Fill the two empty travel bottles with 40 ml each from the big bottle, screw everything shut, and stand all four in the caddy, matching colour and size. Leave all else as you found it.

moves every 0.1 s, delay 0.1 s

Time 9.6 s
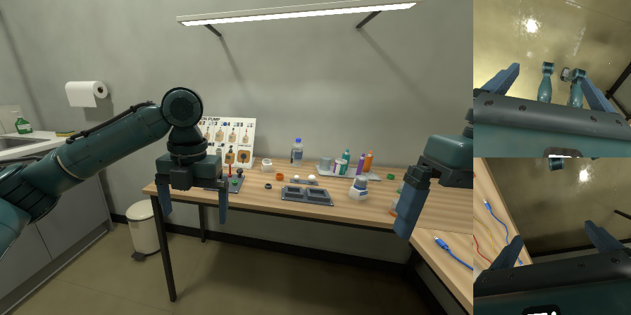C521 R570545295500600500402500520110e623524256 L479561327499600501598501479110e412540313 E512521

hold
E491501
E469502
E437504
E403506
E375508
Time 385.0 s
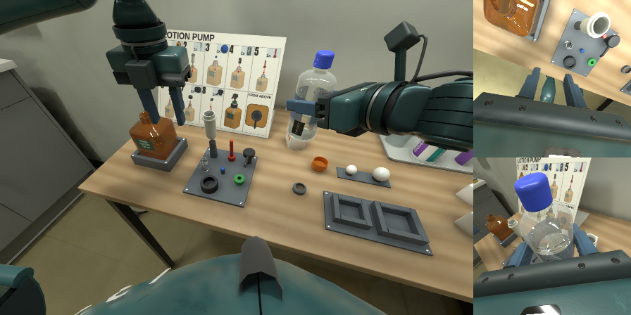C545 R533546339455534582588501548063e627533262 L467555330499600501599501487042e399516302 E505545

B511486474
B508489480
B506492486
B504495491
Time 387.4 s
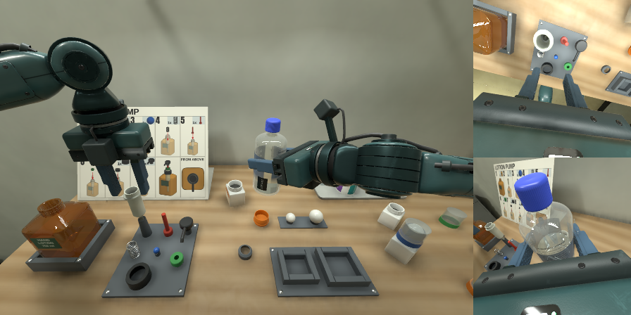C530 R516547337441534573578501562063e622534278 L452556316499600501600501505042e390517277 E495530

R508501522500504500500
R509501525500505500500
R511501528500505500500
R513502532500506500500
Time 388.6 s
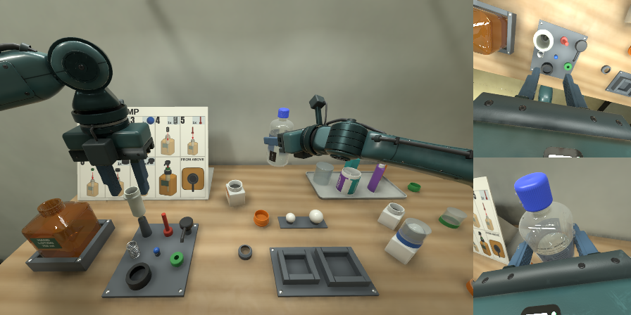C530 R532553376461534585591501541063e616537286 L452556316499600501600501505042e390517277 E495530

R512521529500507500500
R511524525500507500500
R510527521500507500500
R507529517501506500500
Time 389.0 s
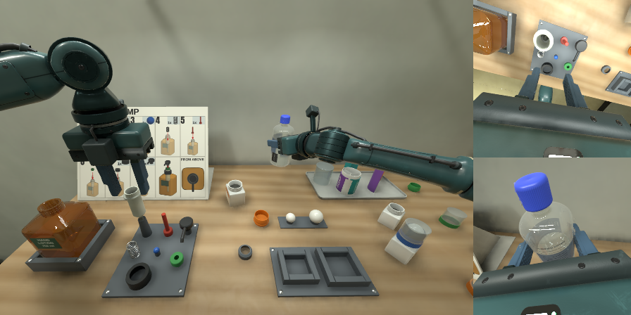C530 R538562389470535589595501532063e612542290 L453556316499600501600501505042e390517277 E495530

R506529514501505500500
R504527510500505500500
R503523506500504500500
R502519503500504500500
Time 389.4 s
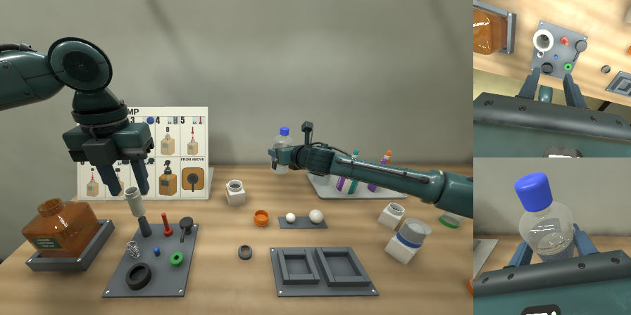C530 R540574395478534591597500524063e608549293 L453556316499600501600501505042e390517277 E495530

R502516501500503500500
R501509500
hold
hold
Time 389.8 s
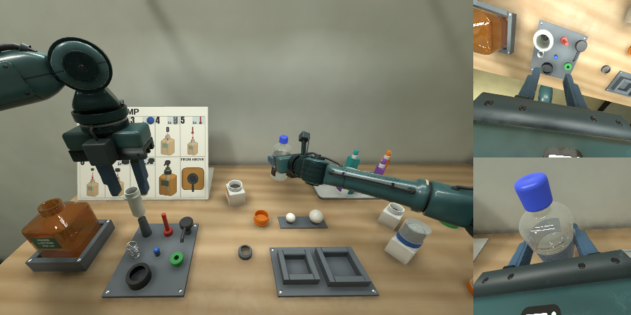C530 R541581396481534592598500520063e606553294 L452556316499600501600501505042e390517277 E495530

hold
hold
R499499500
hold
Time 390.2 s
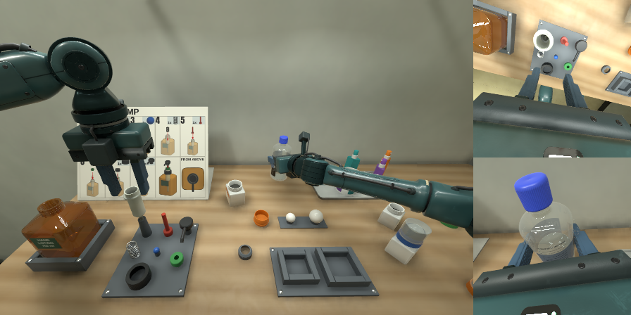C530 R541581396481534592598500520063e606553294 L452556316499600501600501505042e390517277 E495530

hold
R500499500
hold
hold
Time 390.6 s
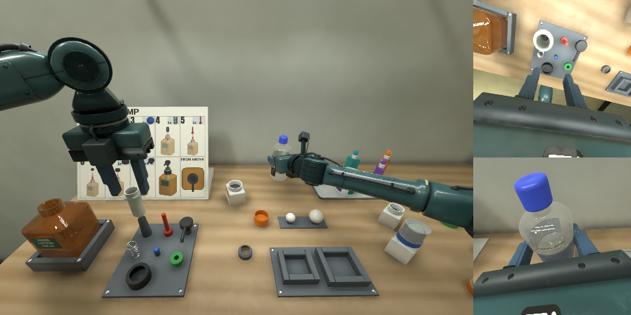C530 R541581396481534592598500520063e606553294 L452556316499600501600501505042e390517277 E495530

R499500500
R499502500
R498504501
R499504501
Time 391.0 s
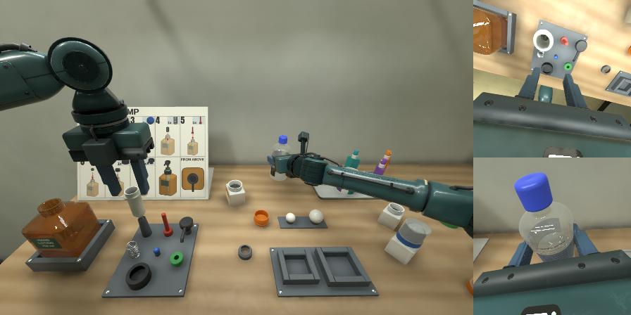C530 R541581396481534592598500520063e606553294 L452556316499600501600501505042e390517277 E495530

R499503501
R500502500
R500501500
R500501500
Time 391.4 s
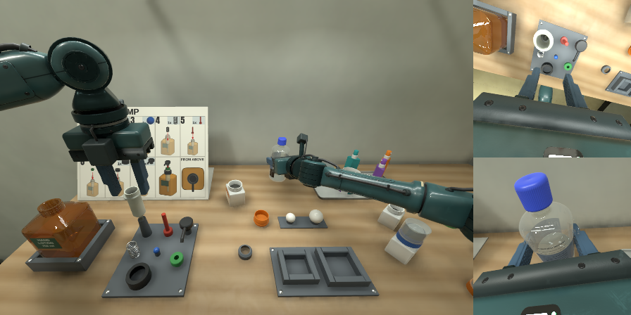C530 R540583397481534592598500520063e605554295 L452556316499600501600501505042e390517277 E495530

hold
hold
R500501500500500500540
R500501500500500500540
